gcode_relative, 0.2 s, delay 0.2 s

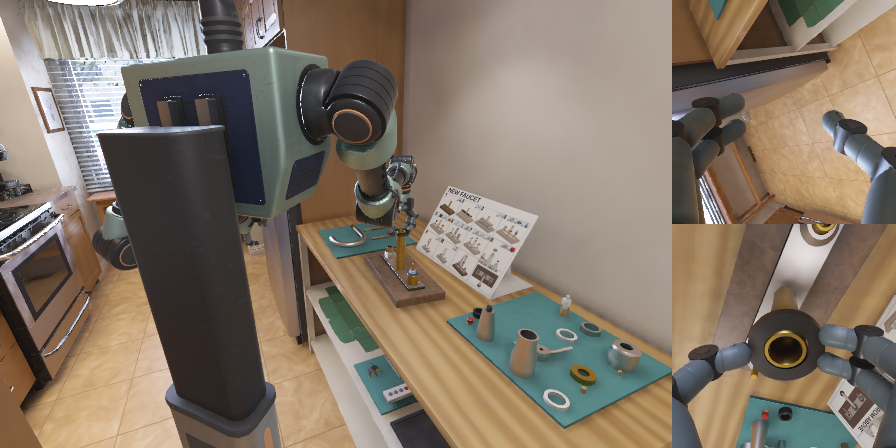R 597 -182 1043, -1 -2 -100, 91 -42 0, 47, tips 0 -32 131, 12 32 133, -12 32 133. L 458 327 1030, 69 13 -72, -71 -8 -70, 60, tips 0 39 145, 12 -38 147, -12 -38 146. Base. Camera -434 -426 1498, 84 40 -37, 42 -91 -5

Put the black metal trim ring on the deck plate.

T1 G91 G1 X0.1 Y0.0 Z-4.9 A0.0 B0.0 C0.0 S32.2
